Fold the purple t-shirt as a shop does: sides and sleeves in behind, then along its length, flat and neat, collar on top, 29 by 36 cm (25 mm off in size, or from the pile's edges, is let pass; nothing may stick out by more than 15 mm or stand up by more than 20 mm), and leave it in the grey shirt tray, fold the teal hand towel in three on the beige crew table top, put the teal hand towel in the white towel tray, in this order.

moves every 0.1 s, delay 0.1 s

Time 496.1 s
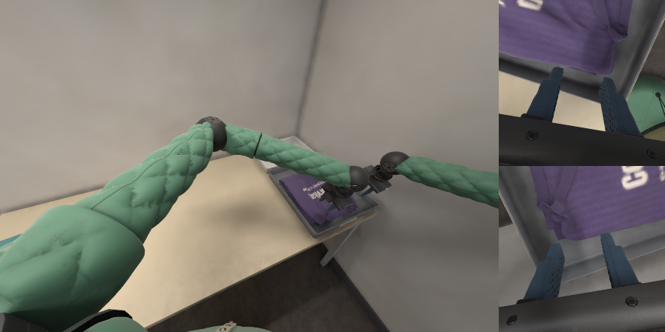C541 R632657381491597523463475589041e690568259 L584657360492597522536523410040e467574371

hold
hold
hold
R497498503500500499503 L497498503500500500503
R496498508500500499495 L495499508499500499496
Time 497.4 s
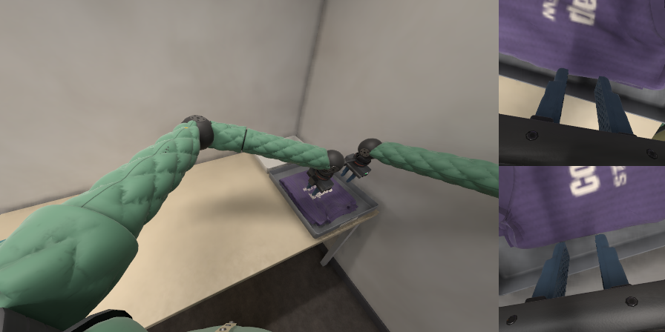C541 R625659405497598518462483591030e679570284 L574659383494598516537517409030e454574373

R484506547498500495500e462510555 L478507545496500498500e488512499
R484506547498500495496e459510554 L479507545496500498496e493511499
R486507543498501496500e458511550 L480508541497500498500
R487507540498501496500 L482508538497500498500
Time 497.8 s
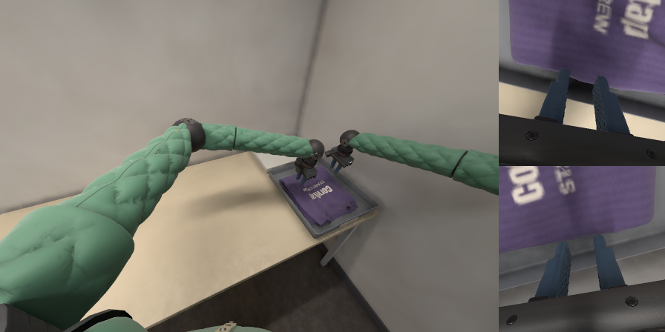C541 R619662424504599513461489591026e666572304 L566662402496599510537510408026e447577372

R489508535498500496500 L484508533
R490508529499500497496 L486509527498500499496
R493509521500500498500 L489510520
R495510513 L493511513
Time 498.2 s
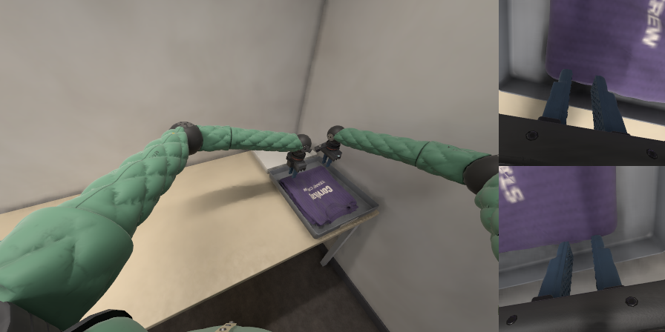C541 R615666439508599510461494592022e653575318 L560666416498600506537506407022e444580372

R497516506500500499500 L496516506500500500500
R498522503 L498522502
R498528501e479520513 L498529500e515521495
R499531501e479521512 L499532501e516522494
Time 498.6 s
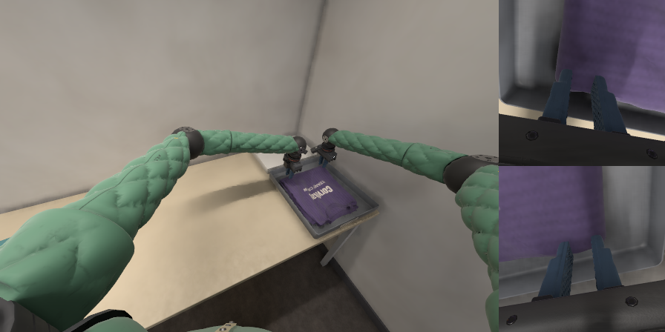C541 R614674444509599509461495592022e648580323 L558674420498600504537505407022e445585371

R498527500e480520511 L499527500e516520494
R499519499 L499521499
R499508499 L499509499
hold
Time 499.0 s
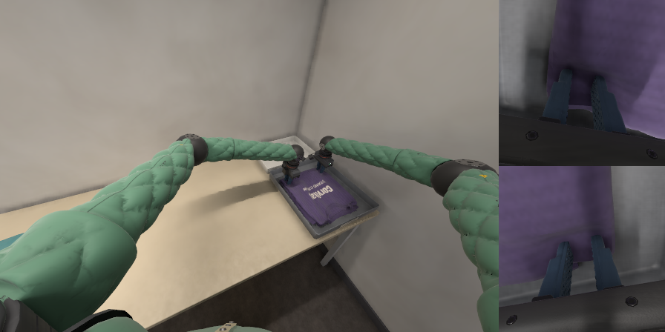C541 R613685444509599509461495592022e644584324 L558686421498600504537505407022e448590369

hold
L499501500
hold
hold
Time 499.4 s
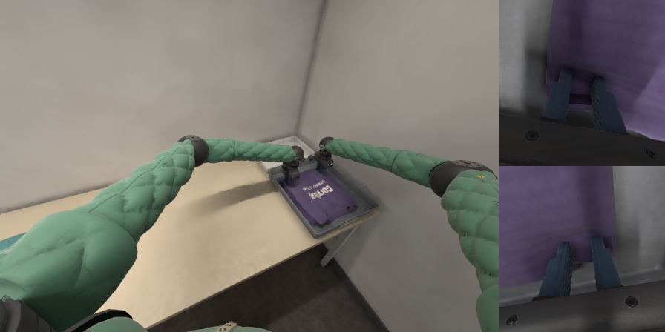C541 R614686445509599510461495592021e644585325 L558686421498600505537505407022e448591370

hold
R499490496 L499489497
R499479494 L500478495
R499467492 L501466493
